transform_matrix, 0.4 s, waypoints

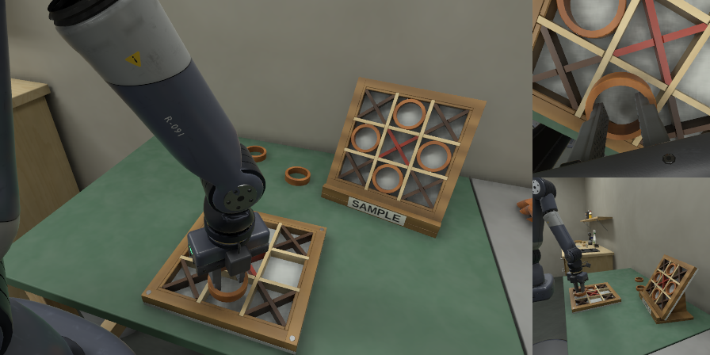R 322 -144 54, 9 10 -99, 71 -70 -1, 31. Base. Camera -3 -308 506, 78 25 -57, 32 -95 2
matrix: 0.697 0.711 0.090 0.322 0.704 -0.703 0.100 -0.144 0.134 -0.007 -0.991 0.054; gripper: 0.031
base: 0.000 0.000 0.000

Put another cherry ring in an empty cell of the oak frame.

matrix: 0.695 0.711 0.102 0.321 0.703 -0.703 0.111 -0.146 0.150 -0.005 -0.989 0.044; gripper: 0.033
